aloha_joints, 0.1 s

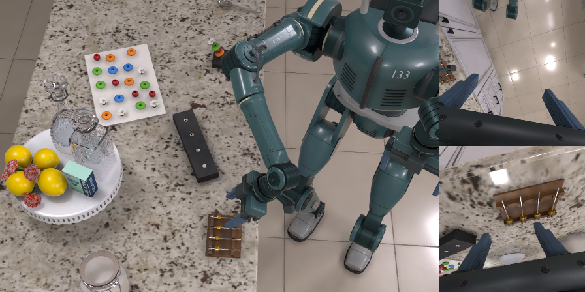R joints 110 11 -121 77 -94 87 -58, 577 -148 69, 29 -49 -82, 86 50 0, 73. L joints 135 35 -98 77 -57 115 -133, 434 207 353, 0 0 -100, 0 100 0, 110. Torso joints 377. Base. Camera 1266 259 1526, -48 -31 -83, -55 84 0
[2.355, 0.610, -1.709, 1.343, -0.991, 2.010, -2.321, 1.00, 1.922, 0.192, -2.113, 1.348, -1.645, 1.523, -1.011, 0.67, 0.377, 0.000, 0.000, 0.000]

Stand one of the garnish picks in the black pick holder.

[2.356, 0.611, -1.709, 1.344, -0.991, 2.010, -2.321, 1.00, 1.899, 0.204, -2.129, 1.361, -1.664, 1.503, -0.987, 0.30, 0.377, 0.000, 0.000, 0.000]
